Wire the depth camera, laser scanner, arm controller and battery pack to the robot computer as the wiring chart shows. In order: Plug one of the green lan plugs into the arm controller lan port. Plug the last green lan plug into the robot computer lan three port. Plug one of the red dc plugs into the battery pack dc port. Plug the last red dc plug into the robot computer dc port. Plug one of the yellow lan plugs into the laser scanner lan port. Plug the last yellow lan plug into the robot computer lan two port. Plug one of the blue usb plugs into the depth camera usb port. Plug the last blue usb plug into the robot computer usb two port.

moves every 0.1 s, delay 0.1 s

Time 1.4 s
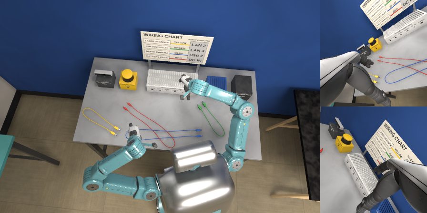C567 R536782400500600500469500595096t515488623i521606624m504606625e607769364 L470791332500600500531500405096t515512623i521394624m504394625e423780279

hold
Rm500498500
Ri498500500m500481499
Ri496500500m500456485
Ri495500500m501445462
Rm502458456
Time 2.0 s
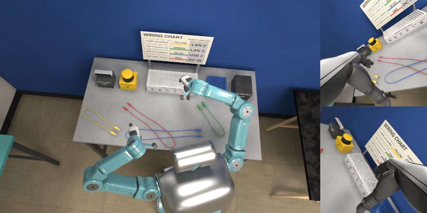C567 R536782400500600500469500595086t515488623i518605624m504573618e607769364 L471791332500600500531500405096t515512623i521394624m504394625e423780279

Ri498500500m502482468
hold
Rm501499493
hold
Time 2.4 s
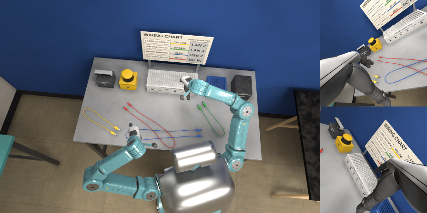C567 R536782400500600500469500595072t515488623i516605624m506544578e607769364 L471791332500600500531500405096t515512623i521394624m504394625e423780279

R500498500 L500498500
R500494499e498500503 L500494499e500498505
R501488498e496498504 L501489498e500494507
R501482498e495493502 L501484498501500500500e501489505
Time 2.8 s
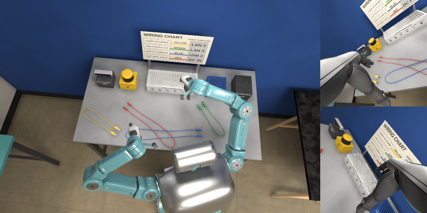C567 R536781399500600500469500595072t515488623i516605624m507543575e606769364 L471789332500600500531500405096t515512623i521394624m504394625e423779279

R500478498501500500500e494489499 L501479498e502485504
R500475498e493486497 L500474499e503482504
R500474499e492485496 L500474500e504481504
R500477500e494484496 L500477500e504481502
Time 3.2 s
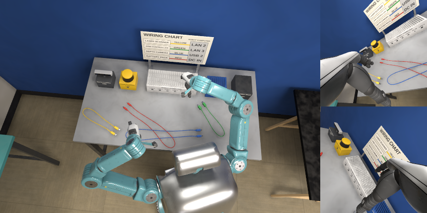C567 R536771398500600501469499595072t515488623i516605624m507543575e604765364 L471779331500600501531501405096t515512623i521394624m504394625e424773281

R499478500e495483495 L500478500e503481500
R500478500e496482495 L500478499e503480499
R500478500e496482495 L500478500e503480499
R500476500e495481494 L500476500e504479499
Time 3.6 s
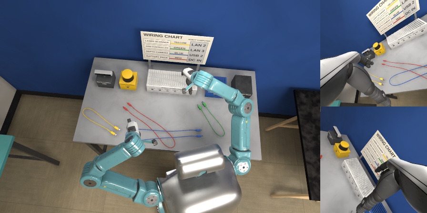C567 R536761398500600501469499595072t515488623i516605624m507543575e601757362 L471770331500600501531501405096t515512623i521394624m504394625e425765282

R500478500e496481494 L500477500e503480499
R500478501e497481494 L500478500e503481499
R500478501e496481494 L500478501e503480499
R500477501e495481494 L500478501e503480499
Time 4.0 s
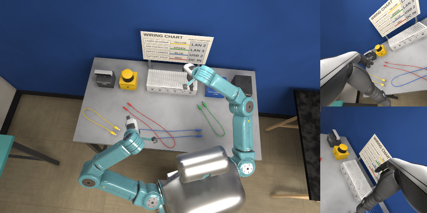C567 R536751398500600501469499595072t515488623i516605624m507543575e599749360 L471760331500600501531501405096t515512623i521394624m504394625e426757281

R500478500e496481495 L500478500e503480499
R499479500e496481495 L500478500e503481499
R499478500e495481494 L499478501e503480499
R500479501e495482495 L499479501e503481499
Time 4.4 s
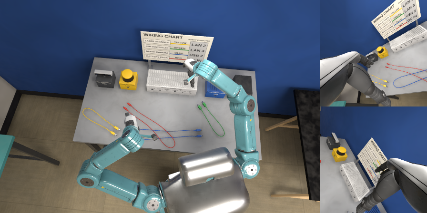C567 R536742398500600501469499595072t515488623i516605624m507543575e597741357 L471751331500600501531501405096t515512623i521394624m504394625e428748281

R500480501e496482495 L500479501e503481500
R500480501e495482495 L500479501e503481500
R500480501500500500500e494482495 L500480501e503481499
R499481501e494484496 L500481500e502482499
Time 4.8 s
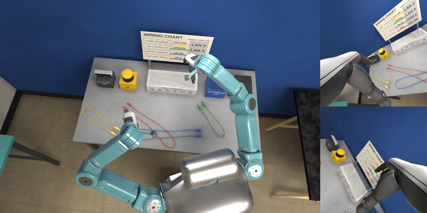C567 R536733399500600501469499595072t515488623i516605624m507543575e595733355 L471742332500600501531501405096t515512623i521394624m504394625e429741281

R499483501e495485497 L500483501e501482498
R500487501e497488499 L499486501499500500500e500483497
R500492501e497494500 L499492501e500489498
R500497502499500500500e496500500
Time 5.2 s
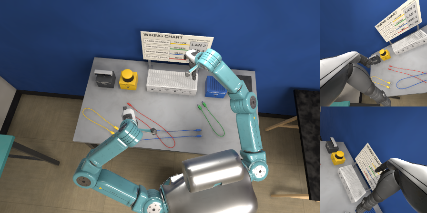C567 R536727399500600501469499595072t515488623i516605624m507543575e593727354 L471735332500600500531500405096t515512623i521394624m504394625e429733280

R499500501
R499500500500500500500
hold
hold
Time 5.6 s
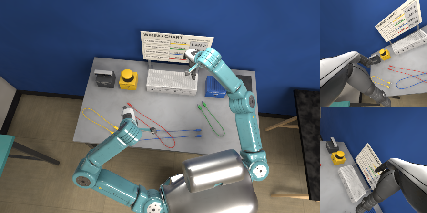C567 R535727400500600500469500595072t515488623i516605624m507543575e592727354 L470735332500600500531500405096t515512623i521394624m504394625e429732279

hold
B499503501
B498514504
B495528509
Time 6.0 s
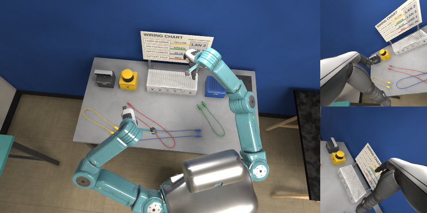C567 R535727399500600500469500595072t515488623i516605624m507543575e591727354 L470735332500600500531500405096t515512623i521394624m504394625e429732279

B493541514
B491551517
B490557518
B489558519
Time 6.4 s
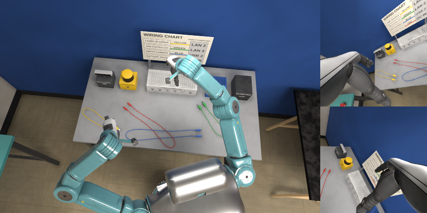C567 R511727389500600500465500594072t515488623i516605624m507543575e573727347 L449735319500600500535500406096t515512623i521394624m504394625e414732267

B490555518
B491549516
R502500501 B493538512
B496525508
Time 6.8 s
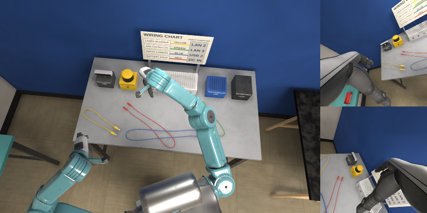C567 R483726375500600500460500592072t515488623i516605624m507543575e547727336 L425735301500600500540500408096t515512623i521394624m504394625e392732247

B498510504
hold
hold
hold
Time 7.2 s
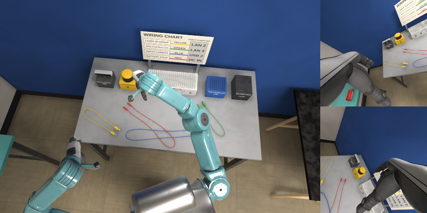C567 R479727372500600500459500591072t515488623i516605624m507543575e540727333 L422735298500600500541500409096t515512623i521394624m504394625e386732241

hold
hold
hold
hold
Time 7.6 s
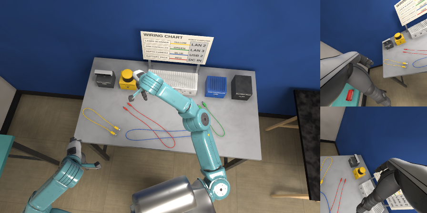C567 R479727372500600500459500591072t515488623i516605624m507543575e540727333 L421735298500600500541500409096t515512623i521394624m504394625e386732242

hold
R499502501
R499506503499501501500
R499510506498502503500
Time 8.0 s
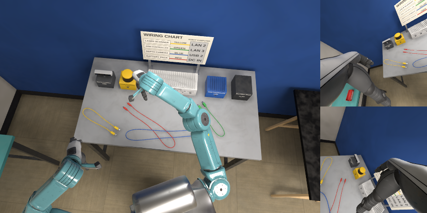C567 R479727373500600500459500591072t515488623i516605624m507543575e540727333 L421735298500600500541500409096t515512623i521394624m504394625e386732241

R499514509497502504500
R499519511496503505500
R499523513495504506500e505522510
R499527516495506508500e505528512
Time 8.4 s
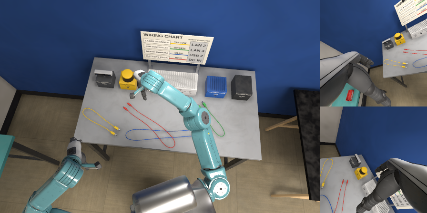C567 R478734376493600495463502593072t515488623i516605624m507543575e541732336 L421735298500600500541500409096t515512623i521394624m504394625e386732241

R500531518494507509500e505531513
R502534519493508509500e508534511
R504539519493509510500e512538511
R506543520492511511500e513542510
